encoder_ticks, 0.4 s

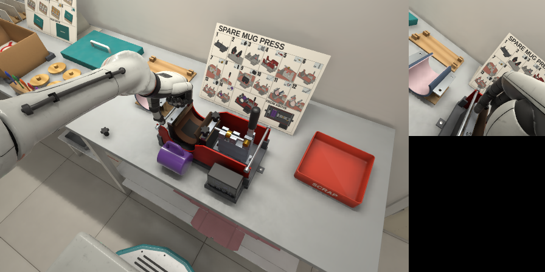R joints -15 0 115 -26 34 17, 609 136 154, 0 0 -100, 100 2 0, 43, tips 21 21 176, 24 108 178, 9 62 105, -14 57 93, -30 56 85. Torso joints 408. Base. Camera 223 -234 730, 50 31 -81, 50 -86 -2
1879,2050,3354,1758,2439,2240,43,21,21,176,24,108,178,9,62,105,-14,57,93,-30,56,85,408,0,0,2048

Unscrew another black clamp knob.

1921,2089,3307,1805,2441,2167,45,21,21,176,20,113,178,9,62,105,-14,57,93,-30,56,84,408,0,0,2047
